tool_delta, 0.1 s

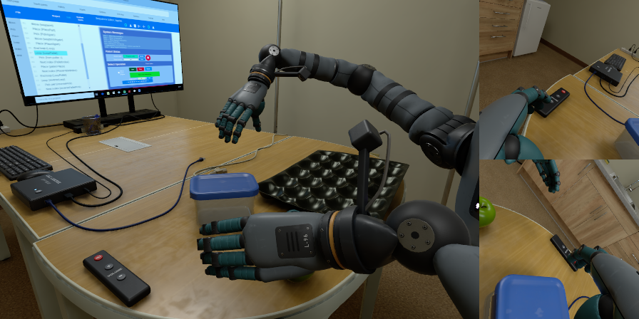R 16 181 687, -17 99 3, -44 -5 -90, 96, tips 15 -31 112, 21 124 111, 4 125 113, -13 126 109, -30 121 88. L 25 236 360, -16 53 83, 98 1 19, 96, tips 15 31 112, 21 -124 112, 4 -124 114, -13 -125 109, -29 -120 89. Camera 1132, 0 33 94, 100 0 0

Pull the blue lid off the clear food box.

R493511513497497482500t500500500i500500500m500500500r500500500l500500500 L491493519500515498500t500500500i500500500m500499500r500499499l500500500
